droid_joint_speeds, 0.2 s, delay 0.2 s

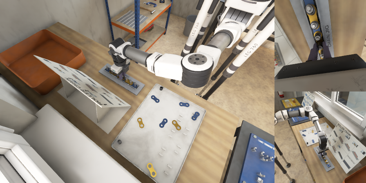R joints -1 91 104 99 92 76 -9, 586 -378 840, 0 0 -100, -100 -1 0, 18. Torso joints 676. Base. Camera 928 -23 1473, -42 -30 -86, -58 81 0

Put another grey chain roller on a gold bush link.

[0.00, 0.00, 0.00, 0.00, 0.00, 0.00, 0.00, 0.70, 0.000, 0.000, 0.000, 0.00]
